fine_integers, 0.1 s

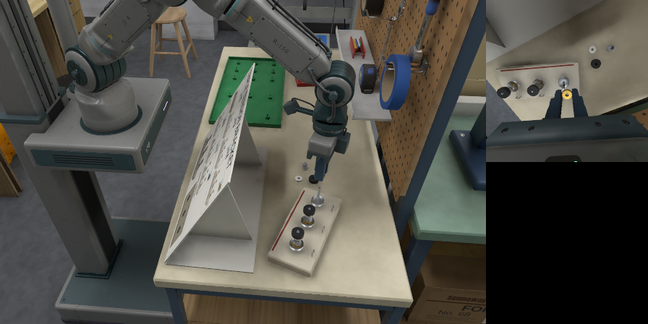R 613 -188 941, 0 0 -100, 36 93 0, 18. Base. Camera 504 -848 1546, -8 74 -66, 100 9 -1
61336,-18816,94081,5803,30874,-16,1758,0,0,0

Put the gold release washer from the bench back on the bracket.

61431,-19811,94069,5812,30849,-43,873,1,-2,6
